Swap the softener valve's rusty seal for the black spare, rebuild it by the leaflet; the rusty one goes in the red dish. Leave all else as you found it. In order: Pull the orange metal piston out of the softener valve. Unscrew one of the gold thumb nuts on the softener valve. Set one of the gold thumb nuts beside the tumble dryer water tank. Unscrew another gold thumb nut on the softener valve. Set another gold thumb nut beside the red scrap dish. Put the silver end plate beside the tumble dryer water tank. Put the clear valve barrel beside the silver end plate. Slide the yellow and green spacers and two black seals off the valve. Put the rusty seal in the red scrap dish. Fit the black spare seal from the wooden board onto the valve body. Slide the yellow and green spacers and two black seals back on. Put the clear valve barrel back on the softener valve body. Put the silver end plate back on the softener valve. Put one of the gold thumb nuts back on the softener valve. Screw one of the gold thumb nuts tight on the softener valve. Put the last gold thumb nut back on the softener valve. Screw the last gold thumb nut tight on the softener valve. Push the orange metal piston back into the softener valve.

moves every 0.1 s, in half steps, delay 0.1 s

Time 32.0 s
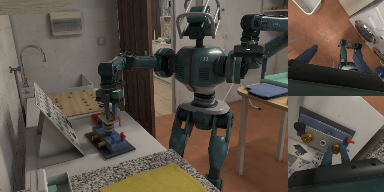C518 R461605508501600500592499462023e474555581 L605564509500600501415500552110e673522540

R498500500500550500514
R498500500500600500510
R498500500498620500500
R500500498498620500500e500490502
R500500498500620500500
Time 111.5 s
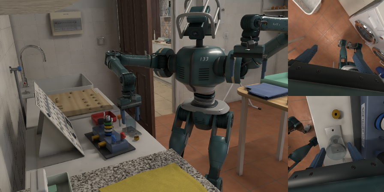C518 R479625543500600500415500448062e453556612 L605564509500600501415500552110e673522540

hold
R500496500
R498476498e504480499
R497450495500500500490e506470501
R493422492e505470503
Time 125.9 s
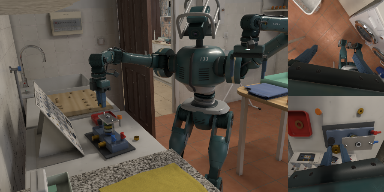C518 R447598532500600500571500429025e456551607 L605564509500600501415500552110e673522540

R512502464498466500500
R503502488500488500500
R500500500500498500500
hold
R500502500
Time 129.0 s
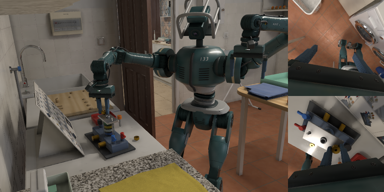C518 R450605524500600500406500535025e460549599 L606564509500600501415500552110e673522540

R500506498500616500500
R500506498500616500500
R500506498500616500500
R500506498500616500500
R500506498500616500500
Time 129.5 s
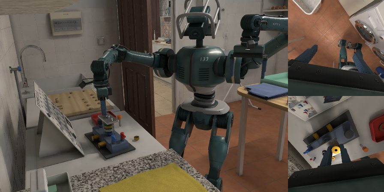C518 R449605524500600500487500599025e462547599 L605564509500600501415500552110e673522540

R500506498500616500500e507486497
R500506498500616500500
R500506498500610500500
R500506498500570500500
hold
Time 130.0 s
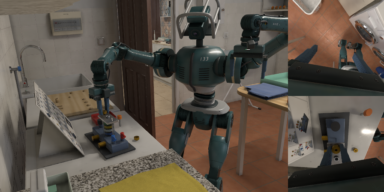C518 R449605525500600500580500560025e463544599 L606564509500600501415500552110e673522540

hold
hold
R500506498500500500514
R500506498500500500509
hold
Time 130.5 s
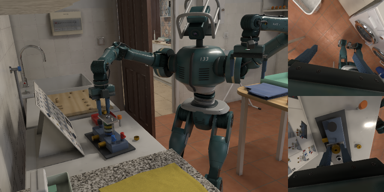C518 R449606525500600500586500551033e463543598 L605564509500600501415500552110e673522540

hold
R500498500500474500500
R498500500500430500500
R498500500500398500500
R500500500500386500500
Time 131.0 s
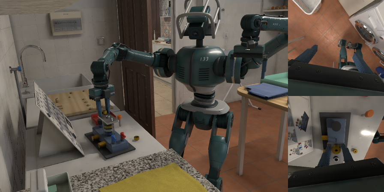C518 R449606525500600500564500577034e463544598 L605564509500600501415500552110e673522540

R500500500500384500500
R500500500500386500500
R500498500500386500500e498504502
R500498500500384500500
R500500500500384500500
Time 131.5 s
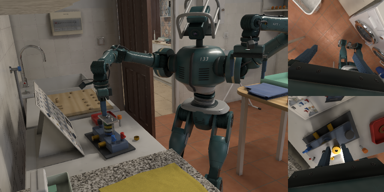C518 R450606524500600500462500592034e461547599 L605564509500600501415500552110e673522540

R500500500500386500500
R502500498500386500500
R502500498500386500500
R500500500500386500500e498506500
R500500502500384500500
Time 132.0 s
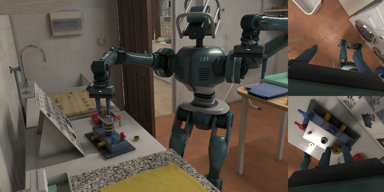C518 R451606524500600500401499510034e460550599 L605564509500600501415500552110e673522540

R500498500500384500500
R500498500500386500500
R500500500500386500500
R500500500500386500500e500500502
R500498500500386500500
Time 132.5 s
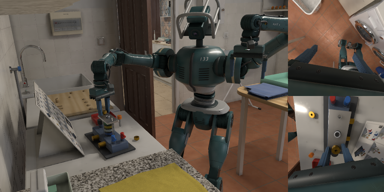C518 R451605525499600500444499417034e460552599 L605564509500600501415500552110e673522540

R500498500500384500500
R500500500500384500500
R500500500500386500500
R500500500502386500500
R500502500502384500500
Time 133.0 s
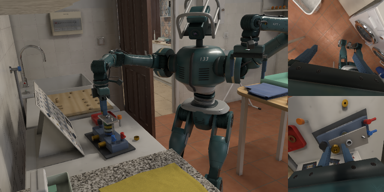C518 R450605525500600499547499412034e459553599 L605564509500600501415500552110e673522540

R500500500500410500500
R500500500500458500500
R500500500500490500500
hold
hold
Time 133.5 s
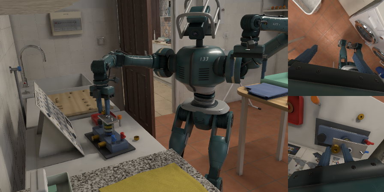C518 R450605525500600500584500446034e459555599 L605564509500600501415500552110e673522540

R500500500500500500482
hold
hold
hold
R502500498500526500500
R500500498500572500500e504488501
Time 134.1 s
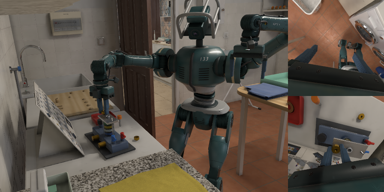C518 R449605526500600500584500446024e459555599 L605564509500600501415500552110e673522540

R500500498500604500500
R500500498500614500500
R500500498498614500500
R500500498498616500500
R502500498500616500500
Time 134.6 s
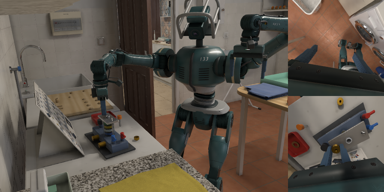C518 R450605526500600500512500401024e460553599 L605564509500600501415500552110e673522540

R503500497500616500500
R503500497498616500500
R501500496498614500500e502490500
R501500496500614500500
R501500496500616500500
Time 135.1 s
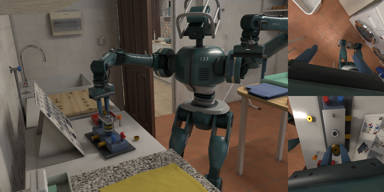C518 R450605525500600500418500443024e460551599 L605564509500600501415500552110e673522540

R500500498498616500500
R498500500500616500490e504488501
R500500500500616500500
R500500500500614500500
R500500500500614500500
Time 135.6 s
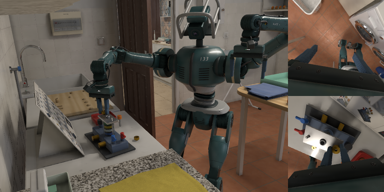C518 R450605524500600500411500546023e461549599 L605564509500600501415500552110e673522540

R500500498500616500500
R500500498500616500500
R500500498500614500500e507486497
R500500498500614500500
R500500498500616500500
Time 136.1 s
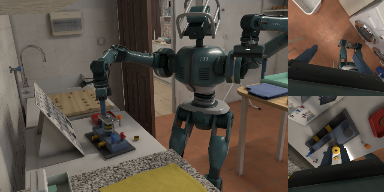C518 R449605524500600500498500600023e462546599 L605564509500600501415500552110e673522540

R503500497500616500500
R503500497500614500500
R503500497500588500500
R501500496500544500500
hold
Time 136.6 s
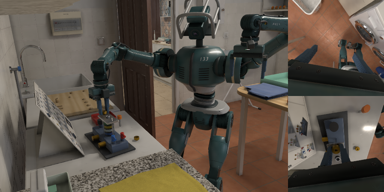C518 R449605525500600500584500555023e463544599 L605564509500600501415500552110e673522540

hold
R501500496500498500515
R501500496500498500511
hold
hold
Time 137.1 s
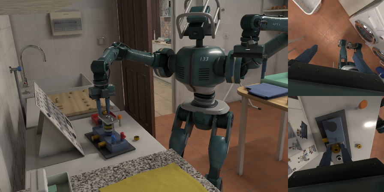C518 R449605525500600500586500550033e463544598 L605564509500600501415500552110e673522540

R500500502500492500500
R500500500500452500500
R500500500500408500500
R500500500500390500500e498504502
R500500500500386500500
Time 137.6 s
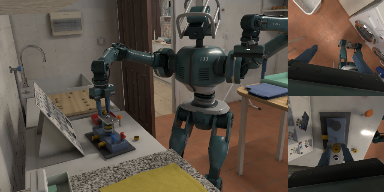C518 R449605524500600500563500577034e462545599 L605564509500600501415500552110e673522540

R500500500500384500500
R500500500500386500500
R498500500500386500500
R500500500500386500500
R500502502500384500500
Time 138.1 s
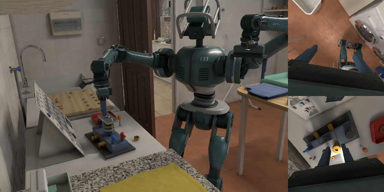C518 R450605524500600500462500593034e461547599 L605564509500600501415500552110e673522540

R500502500500384500500
R500500500500386500500e498506500
R500500500500386500500
R500500500500384500500
R500500500500384500500
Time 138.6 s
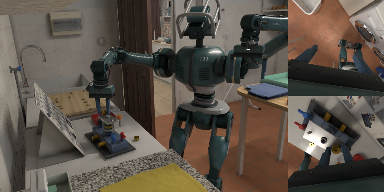C518 R450605524500600500401500510034e460550599 L605564509500600501415500552110e673522540

R500500500500386500500
R500500500500386500500e500502500
R498500500500386500500
R498498498500386500500
R500500500500384500500
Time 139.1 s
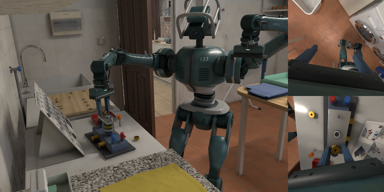C518 R450605525500600500444500417034e460552599 L605564509500600501415500552110e673522540

R500500500500384500500
R500502500500386500500
R500500500500386500500e500498500
R500500500500386500500
R500498500500392500500
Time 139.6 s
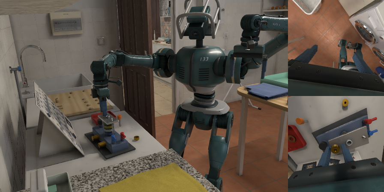C518 R450606525500600500547500412034e460553599 L605564509500600501415500552110e673522540

R500502500500432500500
R500500500500476500500
hold
hold
R500500500500502500482
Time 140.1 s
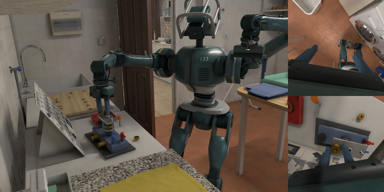C518 R449605525500600500585500447034e459554599 L605564509500600501415500552110e673522540

hold
hold
hold
R500500500500508500500
R500500500500548500500
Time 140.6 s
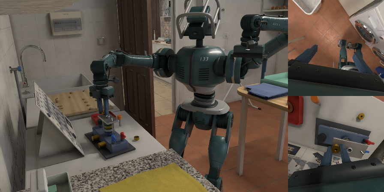C518 R449605525500600500584500445025e459554599 L605564509500600501415500552110e673522540

R500500498500590500500
R502500498500610500500
R502500498500614500500
R502498498500614500500
R502498498500614500500e504486499
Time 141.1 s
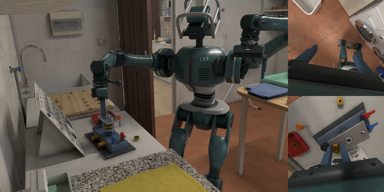C518 R450605526500600500512500401025e459553599 L605564509500600501415500552110e673522540

R503498497500616500500
R503498497500616500500
R503498497498614500500
R503500497498614500500
R503500495498614500500
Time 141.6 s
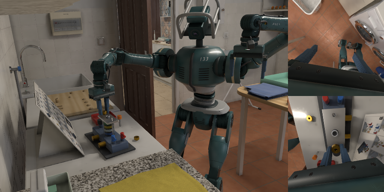C518 R450606525500600500418500443025e460551599 L605564509500600501415500552110e673522540

R501498494498616500500
R501498494498616500500e504488499
R501498494498614502500
R499498494500614502500
R499498494500616500500
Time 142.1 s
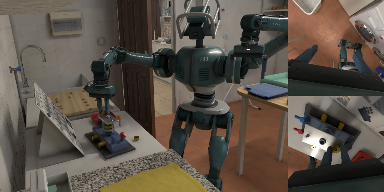C518 R450606525500600501411500546025e461549599 L605564509500600501415500552110e673522540

R499500494498616502500
R497500495498614502500
R497500495500614502500e507484497
R497500495500616502500
R497500495500616502500
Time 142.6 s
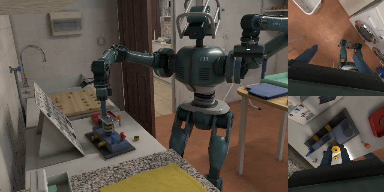C518 R450606524500600501498499600025e461547599 L606564509500600501415500552110e673522540

R497500497500614500500
R497500497500614500500
R498500498500608500500
R498500498500568500500
R498500500500524500500
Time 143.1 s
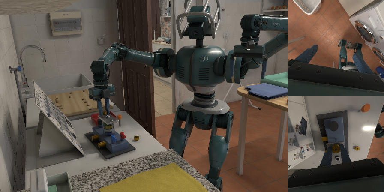C518 R449606525501600500584499554025e463544598 L605564509500600501415500552110e673522540

hold
hold
R498500500500500500515
R498500500500500500509
hold
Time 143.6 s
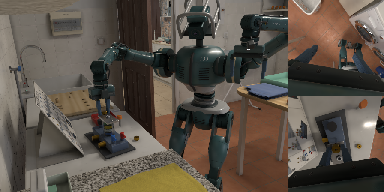C518 R449606525500600500586500550034e463544598 L605564509500600501415500552110e673522540

hold
R502500498500492500500
R500500500500452500500
R500500500500410500500
R500500500500390500500e499504504
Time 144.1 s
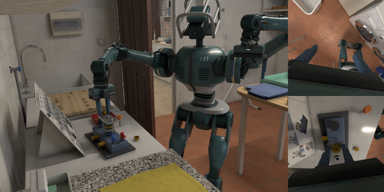C518 R449606524501600500571500570034e463545598 L605564509500600501415500552110e673522540

R500500500500386500500
R500498500500384500500
R500500502500384500500
R500500502500384500500
R500502500500386500500
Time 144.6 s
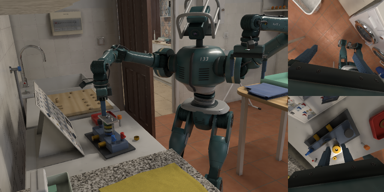C518 R450605524500600500472500596034e462547599 L605564509500600501415500552110e673522540

R500502500498386500500
R500500500498386500500
R500500500500386500500e500502500
R498500500500384502500
R498498500500384502500
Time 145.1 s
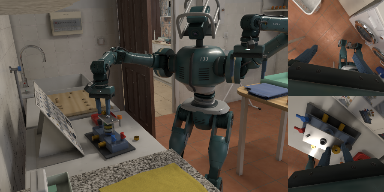C518 R450606524500600500402500521034e461549599 L605564509500600501415500552110e673522540

R500500500500386500500
R500500500500386500500
R500502500500384500500
R500502500500384500500
R500500500500386500500
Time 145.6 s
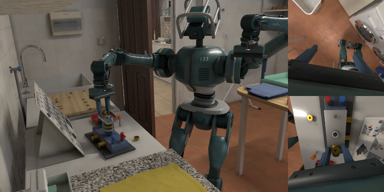C518 R451606525500600500436499423034e460552599 L605564509500600501415500552110e673522540

R500498500500386500500e500500498
R500500500500386500500
R500500500500384500500
R500500500500384500500
R500500500500386500500
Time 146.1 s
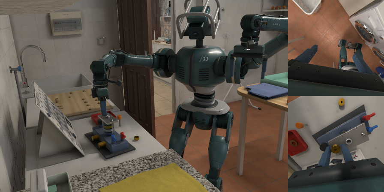C518 R450606525500600499537499407034e459553599 L605564509500600501415500552110e673522540

R500500500500394500500
R500500500500434502500
R500500500500476502500
hold
hold
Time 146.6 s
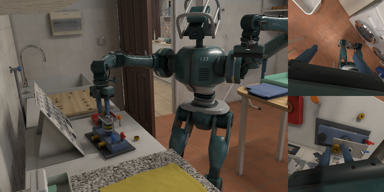C518 R449605525500600499584500446034e459555599 L605564509500600501415500552110e673522540

R500500500500500500482
hold
hold
hold
R500500500500508498500
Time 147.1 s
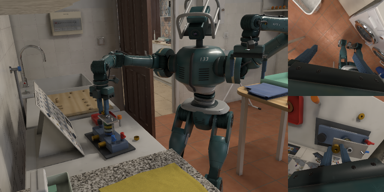C518 R449605525500600499584500446024e459555599 L605564509500600501415500552110e673522540

R500500500500548498500e502492498
R500500500500592500500
R500500500500612500500
R502500498500614500500
R502500498500614500500
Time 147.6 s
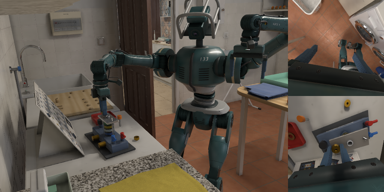C518 R450606526500600500532500405024e459553599 L605564509500600501415500552110e673522540

R502500498500614500500
R500500498500614500500e502492498
R500500498500616500500
R500500498500616500500
R503500497500614500500
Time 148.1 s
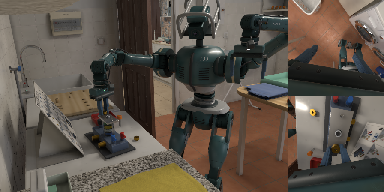C518 R450606525500600500432500427024e460552599 L605564509500600501415500552110e673522540

R501500496500614500500e505490497
R501500496500616500500
R501502496498616500500
R499502496498614500500
R499502496500614500500e506488499
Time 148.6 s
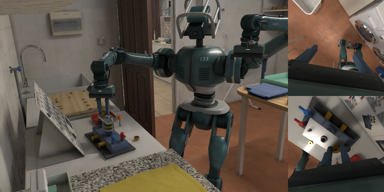C518 R450606524500600500403500526024e460550599 L605564509500600501415500552110e673522540

R500502498500616500500
R500502498500616500490
R500502498500614500500
R500502498500614500500
R500502498500614500500
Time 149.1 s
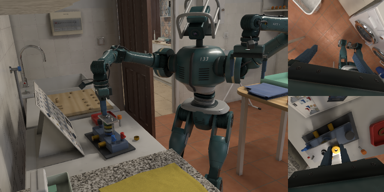C518 R449606524500600500477500597023e461548599 L605564509500600501415500552110e673522540

R500502498500614500500e507486495
R500502498500616500500
R500502498500616500500
R501500496500606500500
R501500496500566500500
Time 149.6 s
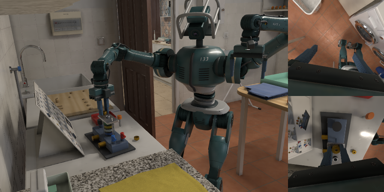C518 R449606525500600500575500567023e462545599 L605564509500600501415500552110e673522540

R501500496500524500500
hold
hold
R501500496500500500514
R501500496500500500511
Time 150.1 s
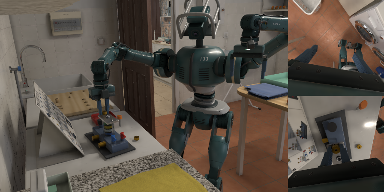C518 R449606525500600500586500550023e463544599 L605564509500600501415500552110e673522540

hold
hold
R500500502500490500500
R500500500500452500500
R500500500500410500500
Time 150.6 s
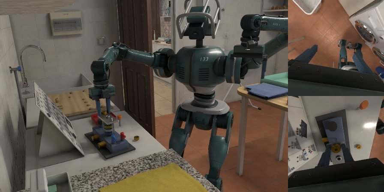C518 R449606525500600500583500557034e463544598 L605564509500600501415500552110e673522540

R498500500500388500500
R498500500500384500500
R500502500500386500500
R500500500500386500500e498504502
R500500502500386500500
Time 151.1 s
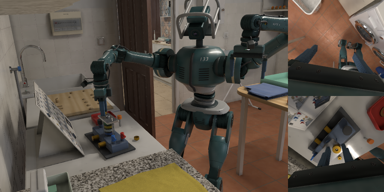C518 R449606524500600500494500600034e461547599 L605564509500600501415500552110e673522540

R500500500500386500500
R500502500500384500500
R498500500500384500500
R500500500500386500500
R500500500500386500500
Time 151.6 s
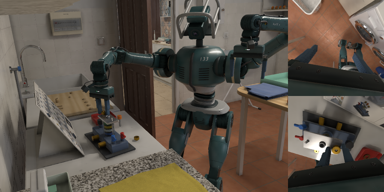C518 R450606524500600500409500541034e461550599 L605564509500600501415500552110e673522540

R500500500500384500500e500502502
R500500500500384500500
R500498500500386500500
R500500500500386500500
R500500500500386500500
